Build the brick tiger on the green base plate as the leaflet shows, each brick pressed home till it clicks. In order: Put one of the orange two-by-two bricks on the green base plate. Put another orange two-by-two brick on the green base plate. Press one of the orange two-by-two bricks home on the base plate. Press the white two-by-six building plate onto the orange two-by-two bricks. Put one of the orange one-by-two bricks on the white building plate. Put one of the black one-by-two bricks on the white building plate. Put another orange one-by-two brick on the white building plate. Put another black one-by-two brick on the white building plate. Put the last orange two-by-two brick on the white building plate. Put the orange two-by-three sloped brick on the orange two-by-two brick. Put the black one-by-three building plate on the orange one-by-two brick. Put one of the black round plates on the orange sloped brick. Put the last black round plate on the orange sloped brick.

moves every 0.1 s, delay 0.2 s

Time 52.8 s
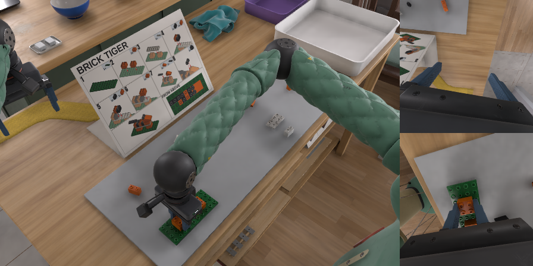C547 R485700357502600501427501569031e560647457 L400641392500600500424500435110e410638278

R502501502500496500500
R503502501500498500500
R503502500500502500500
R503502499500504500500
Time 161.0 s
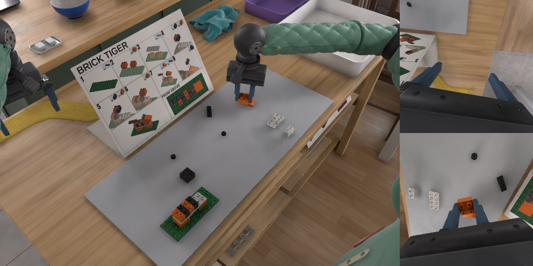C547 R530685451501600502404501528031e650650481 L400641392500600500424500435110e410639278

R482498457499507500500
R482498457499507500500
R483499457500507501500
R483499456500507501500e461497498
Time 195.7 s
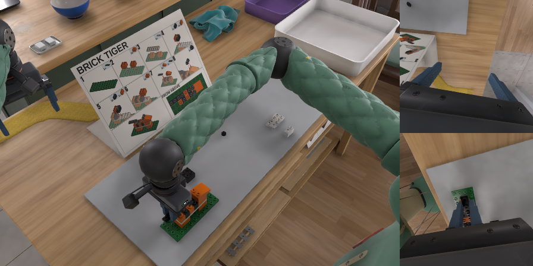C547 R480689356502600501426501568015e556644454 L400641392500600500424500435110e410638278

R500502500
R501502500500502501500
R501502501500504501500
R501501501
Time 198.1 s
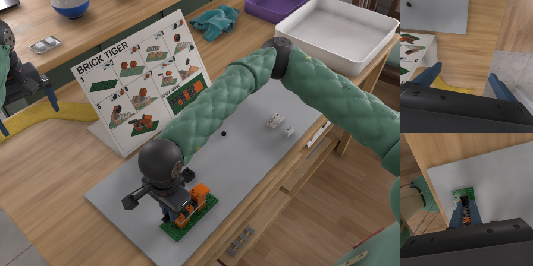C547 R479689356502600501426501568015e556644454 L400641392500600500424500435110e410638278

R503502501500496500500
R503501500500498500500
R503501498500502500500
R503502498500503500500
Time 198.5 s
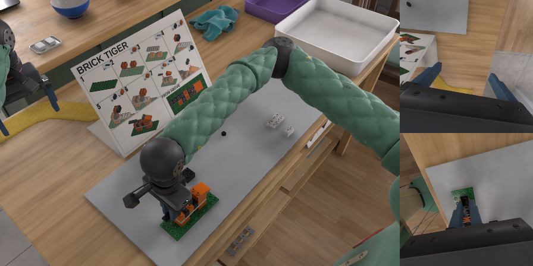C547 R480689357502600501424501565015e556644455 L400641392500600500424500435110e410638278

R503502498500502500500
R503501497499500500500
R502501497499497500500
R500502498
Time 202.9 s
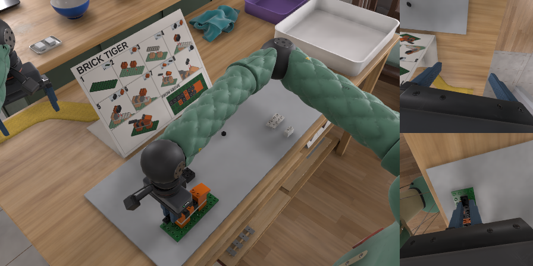C547 R480690356501600500425501567015e556645455 L400641392500600500424500435110e410638278

hold
R502499499
hold
hold
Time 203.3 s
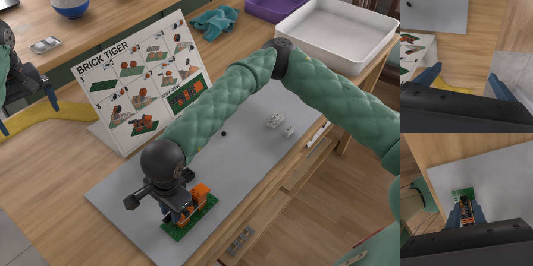C547 R480690356502600500425501567026e556645455 L400641392500600500424500435110e410638278

hold
R501491500
R500483502
R500480511500496501500
R500481523500491501503
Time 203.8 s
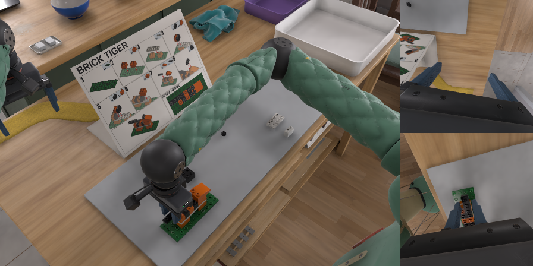C547 R480688356502600500425501567026e556643454 L400641392500600500424500435110e410638278

R500488535500488500500
R499496543500486500505
R499501544501484500500
R500504542501484500500
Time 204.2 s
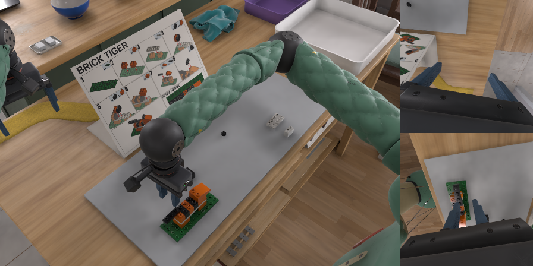C547 R479682368501600501417500555031e565643461 L400641392500600500424500435110e410638278

R501508539500484500500
R501510538500484500500
R500511538501483500500
R500511538501483500503
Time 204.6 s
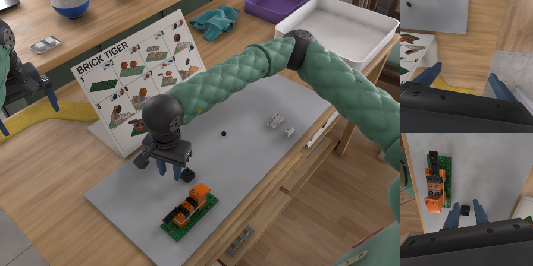C547 R478685386501600501406501533031e575647467 L400641392500600500424500435110e410638278

R501510538500484500500
R501510537500485500500
R501513532500487501500
R500517524500490501500
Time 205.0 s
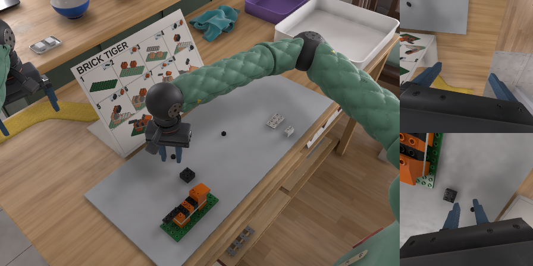C547 R478690404501600501400501508034e584651471 L400641392500600500424500435110e410638278

R500516513501494500500
R501512504
R501505500
hold
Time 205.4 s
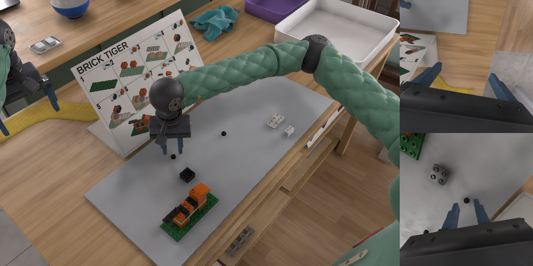C547 R477697412500600502400500495034e587655472 L400641392500600500424500435110e410638277

hold
hold
hold
R501501499499500500497
R501504499
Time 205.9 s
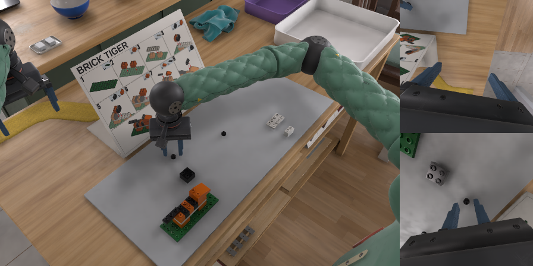C547 R477698413500600502400500495034e587655472 L400641392500600500424500435110e410638278

R502507500
R502508500
R501506500
R501503499
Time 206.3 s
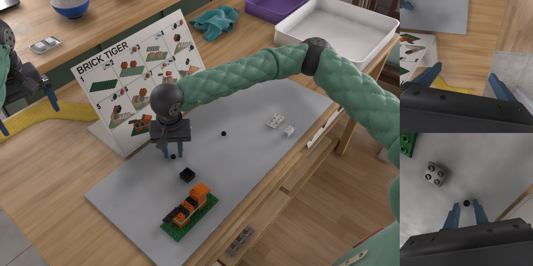C547 R477702412500600501400501495031e588657472 L400641392500600500424500435110e410638278

hold
R501499500
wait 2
R501499500500500500476
hold
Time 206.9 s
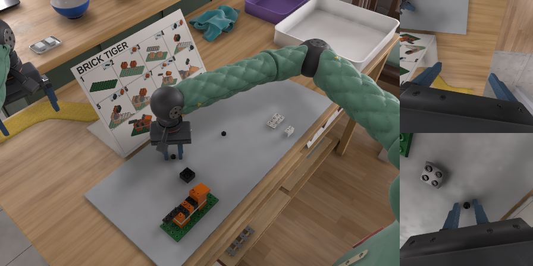C547 R477703412501600501400501495031e588658472 L400641392500600500424500435110e410638277

hold
hold
hold
hold
hold
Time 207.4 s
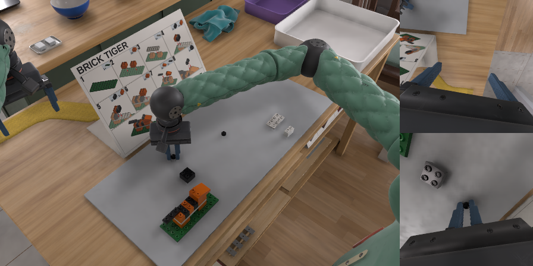C547 R477703412501600501400501495015e588658472 L400641392500600500424500435110e410638278

hold
R501491500
R501482499
R502470498
R503464495500498500500
R507466485500492500500
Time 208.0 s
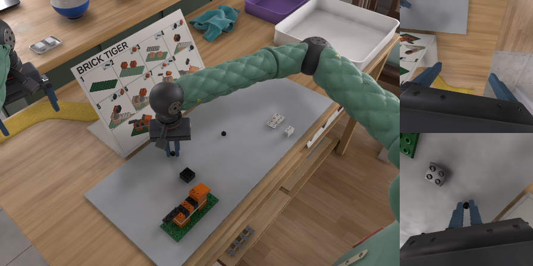C547 R477696412501600501400501495015e587654472 L400642392500600500424500435110e410638277

R511473474500486500500
R513479469500483500500
R514481468500483500500
R514483469500483500500e491493496
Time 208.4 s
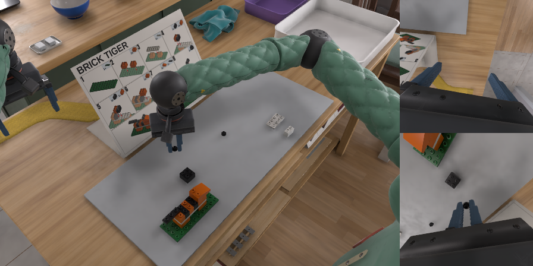C547 R481684402500600502403500477015e585648471 L400641392500600500424500435110e410638277

R514485469500483500500
R514490468500483500500
R513495468499483500500e486500493
R513497468499482500500e490487494
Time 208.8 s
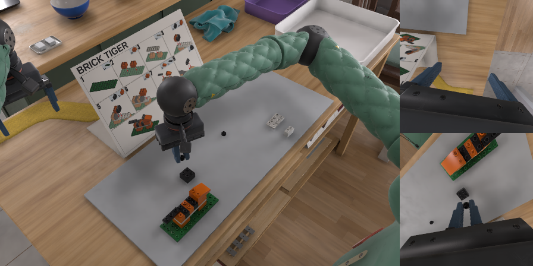C547 R487678388499600502412500452015e581644469 L400641392500600500424500435110e410638278

R513498468500483500500e491480494
R513501470500485500500
R512504474500486500500
R507508485500492500500
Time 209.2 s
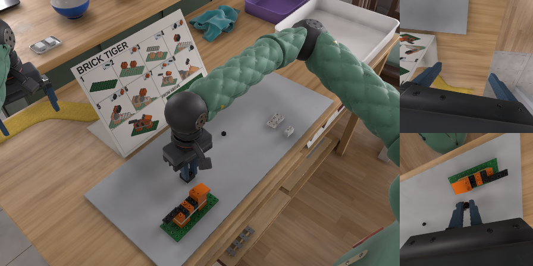C547 R492678374499600502427500431015e576638466 L400641392500600500424500435110e410638278

R503510493499497500500
R502506498
R501501499500500500500
hold
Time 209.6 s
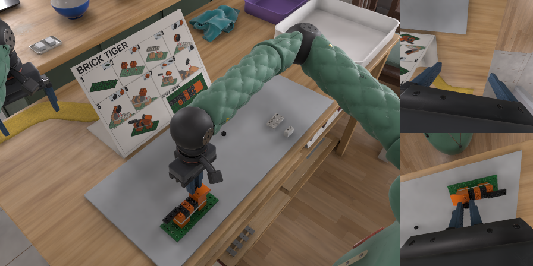C547 R494682370499600501433500426015e574641466 L400642392500600500424500435110e410638278

hold
R501502501
R500505502
R500503502
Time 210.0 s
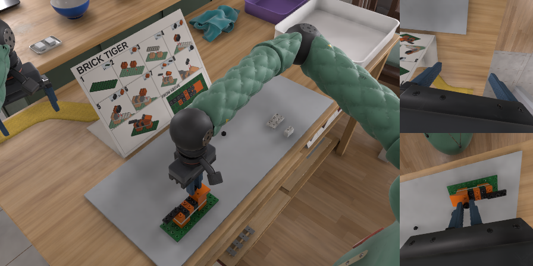C547 R493683370499600501433500426015e574641466 L400641392500600500424500435110e410638278

hold
hold
R501499499
hold
hold
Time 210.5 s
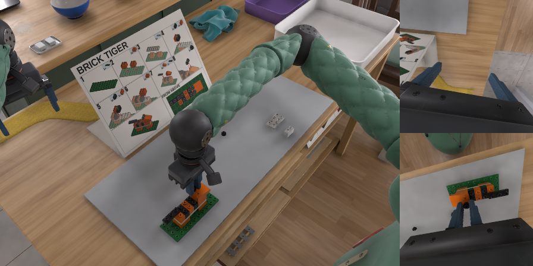C547 R493684371499600501433500426015e574642466 L400641392500600500424500435110e410638278

R501500500
hold
R501500500
R501500500
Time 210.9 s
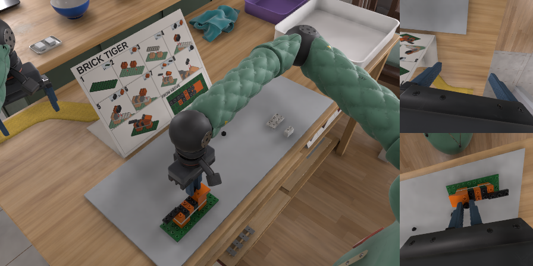C547 R493684371499600501433500426015e574642466 L400641392500600500424500435110e410638278

R502500500
R502500500
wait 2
R501500499
R501501499
R501502500
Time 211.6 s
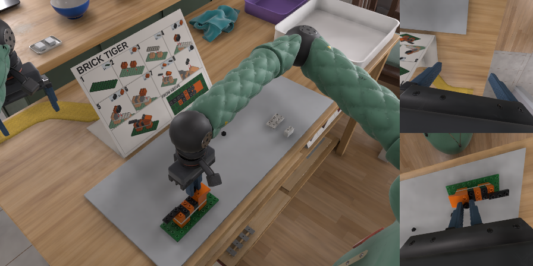C547 R493685371499600501433500426015e574642466 L400641392500600500424500435110e410638278

R501502500
R502501500
R502502499
hold
R501503499
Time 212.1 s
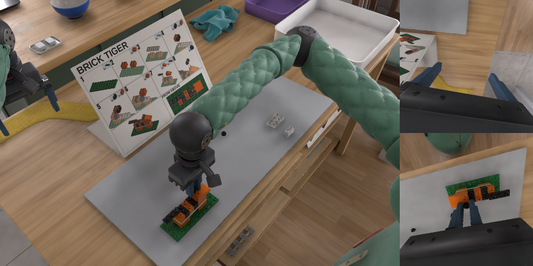C547 R493685371499600502433500426015e574643466 L400641392500600500424500435110e410638278

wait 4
R501501499
R501500499
hold
R502500499500500500514
R502500499500500500511
hold
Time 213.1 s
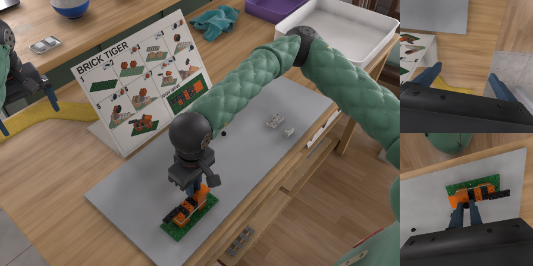C547 R493685371499600502433501426015e574643466 L400642392500600500424500435110e410638278

hold
hold
hold
hold
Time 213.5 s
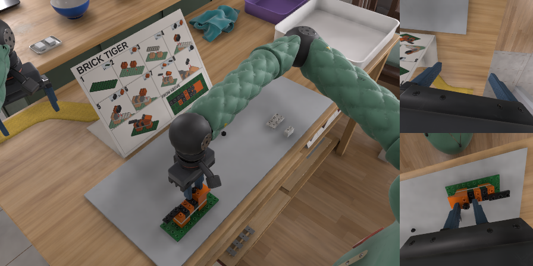C547 R493686371499600502433501426027e574643466 L400641392500600500424500435110e410638278

hold
R501491500
R502484502
R506483512
R511488525500500500504
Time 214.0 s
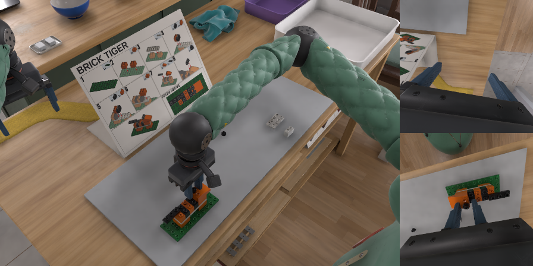C547 R493683371499600501433501426026e574641466 L400641392500600500424500435110e410638278

R514493534
R516499539500500500505
R516504539
R516507538
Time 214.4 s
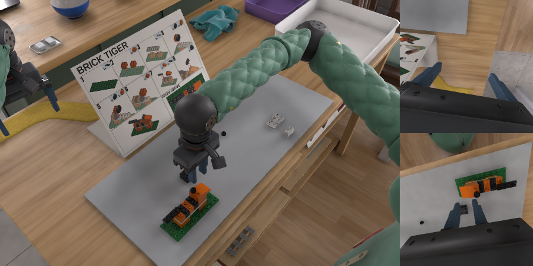C547 R497679383499600501433500426031e587642472 L400641392500600500424500435110e410638278

R515510539
R515511539e536512511
R516510539e537510510
R517509538500500500503e535511508
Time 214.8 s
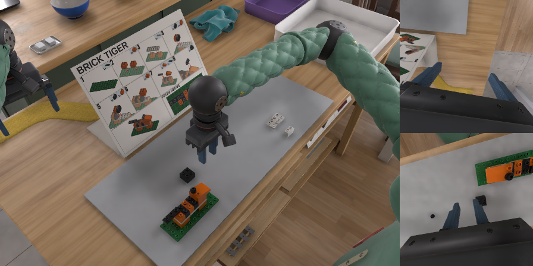C547 R503684400499600501433500426031e604646478 L400641392500600500424500435110e410638277

R517510539e535513507
R516511538e532511505
R516511539
R515510538
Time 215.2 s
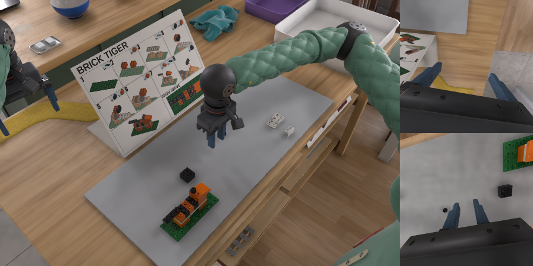C547 R510689417499600501433500426034e620650481 L400641392500600500424500435110e410638277

R512513531
R509517523
R506516513
R503510504
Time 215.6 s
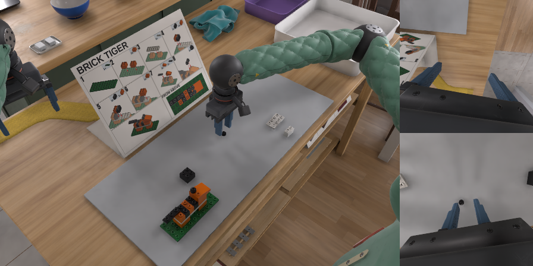C547 R515695433499600501433500426034e632654482 L400641392500600500424500435110e410639277

R501505500
hold
hold
hold
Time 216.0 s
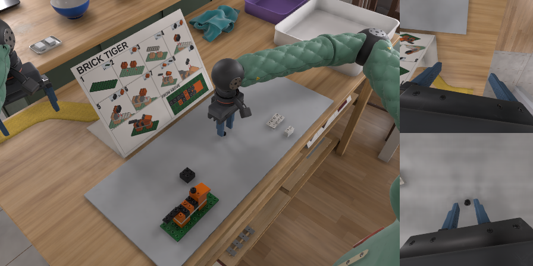C547 R516699435499600501433501426034e633656482 L400641392500600500424500435110e410639277

R500500499500500500497
R499502499
R500504500
R501506500
R501505500
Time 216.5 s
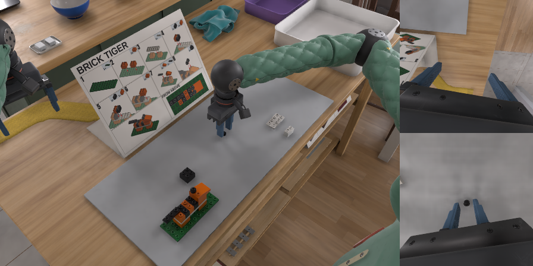C547 R516700435500600501433501426031e632656482 L400641392500600500424500435110e410639277

R501502500
hold
R502499499
hold
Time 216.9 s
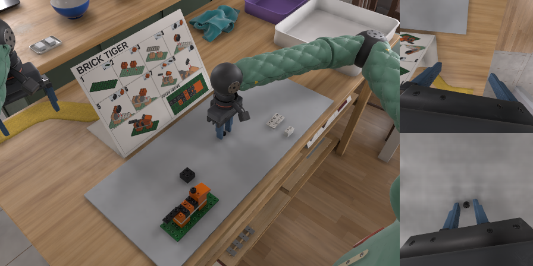C547 R516702435500600501433501426031e632657482 L400641392500600500424500435110e410639277

R501499500
hold
hold
R501499500500500501476
hold
